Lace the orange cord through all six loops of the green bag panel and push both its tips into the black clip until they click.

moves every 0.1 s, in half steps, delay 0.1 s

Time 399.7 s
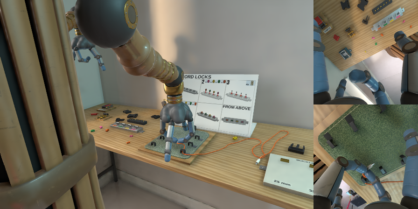C516 R514598436502600503591500459001t500490662i629500670m500510662r371500670e478486344 L400521529500600500594500465195t500610679i644500659m500390679r526500614e384484431

hold
R501500498500502500500
hold
hold
R499500497500502500500
R498502499501504498500
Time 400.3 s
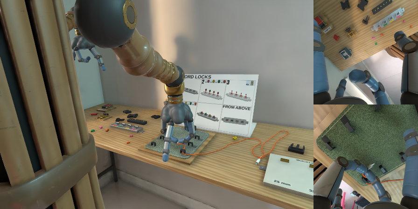C516 R515598436501600503589500455001t500490662i629500670m500510662r371500670e478486345 L400521529500600500594500465195t500610679i644500659m500390679r526500614e384484431

R498504499503506499500
R496508499502510501500
R496510499500512500500
R496508500500510500500t500501499m500497498
R497508501502508501500
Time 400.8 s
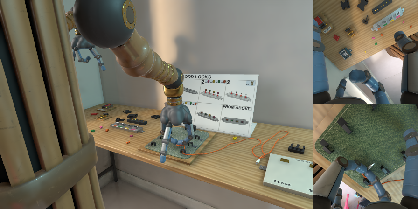C516 R514600436502600503585500448001t500490662i629500670m500510662r371500670e478486345 L400521528500600500594500465195t500610679i644500659m500390679r526500614e384484431

R498510499503506499500
R500508496501504498500
R498506495500504500500
hold
R501500498
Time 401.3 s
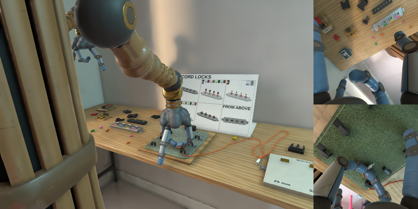C516 R513602436502600504582500443001t500490662i629500670m500510662r371500670e477486345 L400521529500600500594500465195t500610679i644500659m500390679r526500614e384484431

hold
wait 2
R501500496
R504500495
R507500494
R509498495
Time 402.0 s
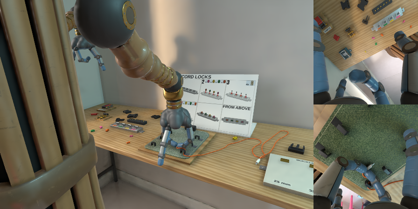C516 R514602435502600504582500443001t500490662i629500670m500510662r371500670e477486345 L400521529500600500594500465195t500610679i644500659m500390679r526500614e384484431

R509500493
R509500493
R507500492
R507500492
R509500493
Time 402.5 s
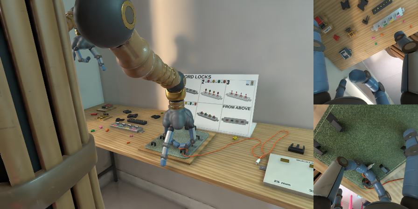C516 R516602434502600504582500443001t500490662i629500670m500510662r371500670e477486345 L400521529500600500594500465195t500610679i644500659m500390679r526500614e384484431

R509500493
R507498494
R504498495
hold
hold
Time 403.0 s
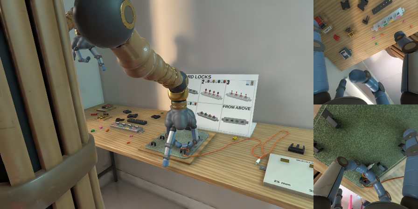C516 R518602433502600504582500443001t500490662i629500670m500510662r371500670e477486345 L400521529500600500594500465195t500610679i644500659m500390679r526500614e384484431

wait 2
R501500496
R503498493
R504498491
R506500491
R506500491
R505498493
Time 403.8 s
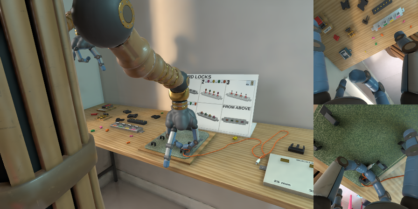C516 R519602432502600504582500443001t500490662i629500670m500510662r371500670e477486344 L400521529500600500594500465195t500610679i644500659m500390679r526500614e384484431

R507498494
R507500494
R507500494
R507500494
R508500497
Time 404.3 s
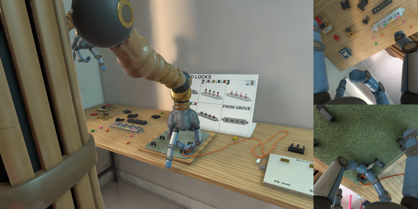C516 R521602430502600504582500443001t500490662i629500670m500510662r371500670e477486344 L400521529500600500594500465195t500610679i644500659m500390679r526500614e384484431

R507500499
R506498500
hold
hold
hold
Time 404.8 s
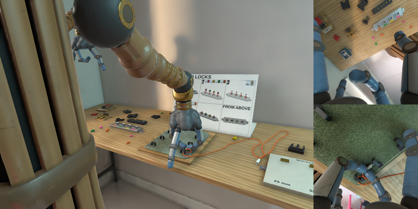C516 R523602430502600504582500443001t500490662i629500670m500510662r371500670e477486345 L400521529500600500594500465195t500610679i644500659m500390679r526500614e384484431

hold
R500500500
R502500501
R503500503
R505498504
R504498506
R504498506
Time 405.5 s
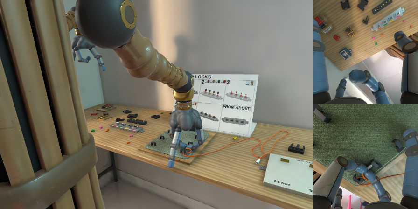C516 R523603431502600504582500443001t500490662i629500670m500510662r371500670e478486345 L400521529500600500594500465195t500610679i644500659m500390679r526500614e384484431

R503498503
R503498503
R503500503
R503500503
R503498503
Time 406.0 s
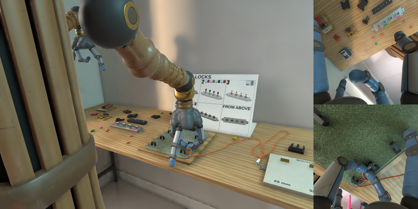C516 R524603433502600504582500443001t500490662i629500670m500510662r371500670e479487347 L400521529500600500594500465195t500610679i644500659m500390679r526500614e384484431

R503498503
R503500503
R503500503
R502498505
R503498503
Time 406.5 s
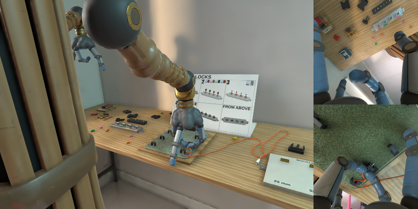C516 R525602434502600504582500443001t500490662i629500670m500510662r371500670e480487348 L400521529500600500594500465195t500610679i644500659m500390679r526500614e384484431

R503500503
hold
R500498500500500500500
Ri501500500r499500500
Ri501500499r499500499
Ri501500499r499500499
Rm500499499
Rt500500501i500500501m500499500r500500501
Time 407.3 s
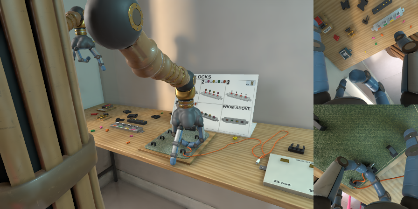C516 R525602435502600504582500443001t500490662i630500669m500510662r370500669e480487349 L400521528500600500594500465195t500610679i644500659m500390679r526500614e384484431

Rt500499500i500500501m500501500r500500501
Rt500498500i499500501m500502500r501500501
Rt500497500m500503500
Rt500496500m500504500
Rm501504500
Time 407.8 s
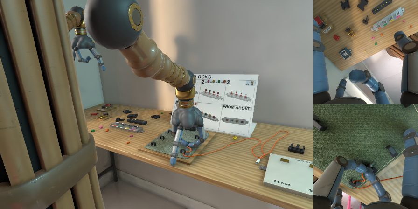C516 R525602435502600504582500443004t500488662i630500670m499512662r370500670e480487349 L400521529500600500594500465195t500610679i644500659m500390679r526500614e384484431

R499498497
Rm501503500
hold
Rm500500501
Rm500499500
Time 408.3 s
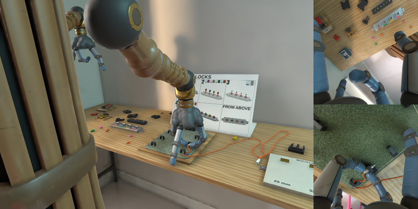C516 R525602435502600504582500443011t500485662i630500670m500516662r370500670e480487349 L400521529500600500594500465195t500610679i644500659m500390679r526500614e384484431

hold
hold
Rm500499500
hold
hold
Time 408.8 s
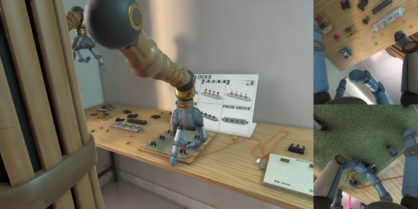C516 R525602435502600504582500443011t500485662i630500670m500515662r370500670e480487349 L400521529500600500594500465195t500610679i644500659m500390679r526500614e384484431

hold
hold
hold
hold
hold
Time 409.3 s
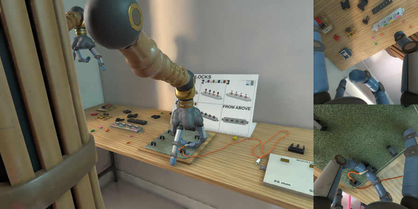C516 R525602435502600504582500443010t500485662i630500670m500515662r370500670e480487349 L400521529500600500594500465195t500610679i644500659m500390679r526500614e384484431

hold
hold
hold
hold
hold
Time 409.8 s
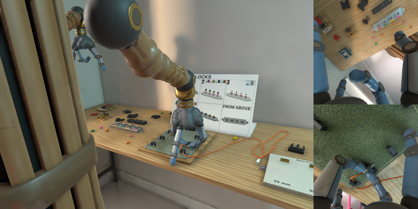C516 R525602435502600504582500443010t500485662i630500670m500515662r370500670e480487349 L400521529500600500594500465195t500610679i644500659m500390679r526500614e384484431

hold
hold
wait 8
Rt500499500i501500499m500501500r499500499
R501500496t500498500i508500494m500502500r492500494
R500500494i512500491r488500491
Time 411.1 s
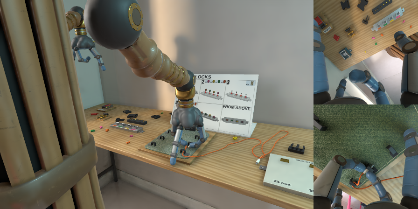C516 R525602435502600504582500443011t500485662i630500670m500515662r370500670e480487349 L400521529500600500594500465195t500610679i644500659m500390679r526500614e384484431

R497500492i512500491r488500491
R495500491i509500493r491500493
R494500489
R494500489i503500497r497500497
R495500491
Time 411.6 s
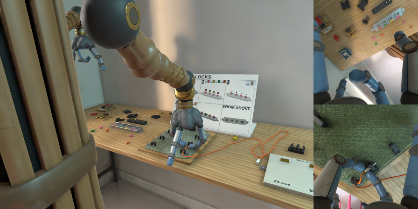C516 R524603433502600504582500443014t500483662i644500659m500517663r356500659e479487347 L400521529500600500594500465195t500610679i644500659m500390679r526500614e384484431

hold
hold
Rr499500500
hold
R500498496
hold
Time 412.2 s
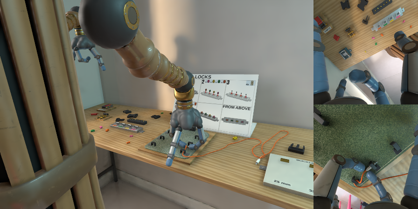C516 R524603433502600504582500443014t500483662i646500657m500517663r353500657e479487347 L400521529500600500594500465195t500610679i644500659m500390679r526500614e384484431

R498500495
R499500493
hold
R501498496
hold
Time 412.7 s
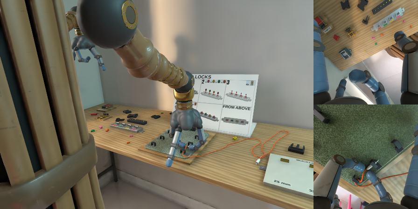C516 R524603431502600504582500443014t500483662i646500657m500517663r354500657e478486346 L400521528500600500594500465195t500610679i644500659m500390679r526500614e384484431

hold
hold
Rt500502500m500498500
Rt500504500m500495500
Rt500504500
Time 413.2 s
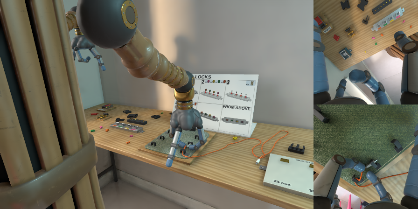C516 R524603431502600504582500443014t500484662i646500657m500517663r354500657e478486346 L400521529500600500594500465195t500610679i644500659m500390679r526500614e384484431

Rt500504500m500495500
Rt500504500m500495500
Rt500504500m500495500
Rt500504500m500495500
Rt500505500m500494501
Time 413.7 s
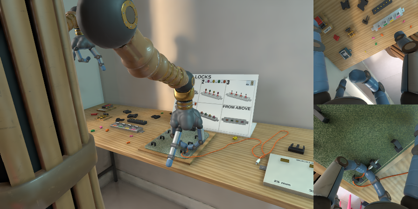C516 R524603431502600504582500443000t500490663i646500657m500510663r354500657e478486346 L400521529500600500594500465195t500610679i644500659m500390679r526500614e384484431

Rt500505500m500493501
Rt500504499m500493499
Rt500504496i498500502m500494496r502500501
Ri496500504m500494496r504500503
Ri495500505r504500504
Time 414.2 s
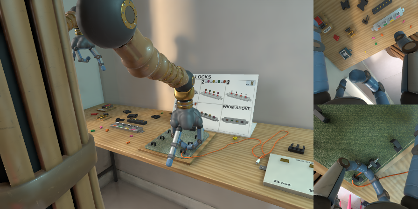C516 R524602431502600504582500443000t500491666i646500657m500507666r354500658e478486346 L400521528500600500594500465195t500610679i644500659m500390679r526500614e384484431

Ri493500506r507500505
Ri495500504r507500506
Ri498500501
Ri498500501r503500503
Ri497500502r502500501
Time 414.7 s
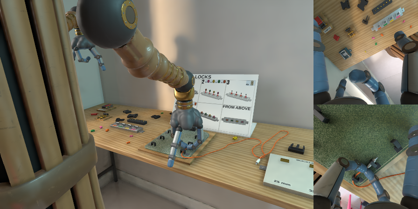C516 R524602431502600504582500443000t500491665i638500664m500507666r363500665e478486346 L400521529500600500594500465195t500610679i644500659m500390679r526500614e384484431

Rr499500499
Ri497500502r497500497
Rr494500495
hold
R500502500
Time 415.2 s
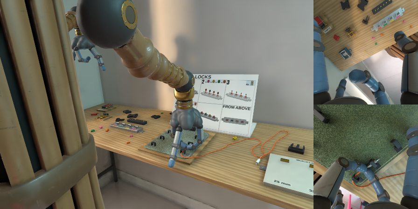C516 R524602431502600504582500443000t500490665i634500667m500507666r367500668e478486346 L400521528500600500594500465195t500610679i644500659m500390679r526500614e384484431

R501502503
R500502504
R502502505
R503502503
R503502503m500494497
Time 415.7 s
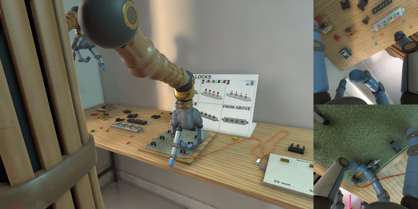C516 R524602433502600504582500443000t500490665i634500667m500507666r367500668e479486347 L400521528500600500594500465195t500610679i644500659m500390679r526500614e384484431

R503500503
R503500503
R503502503
R503502503
R501500498
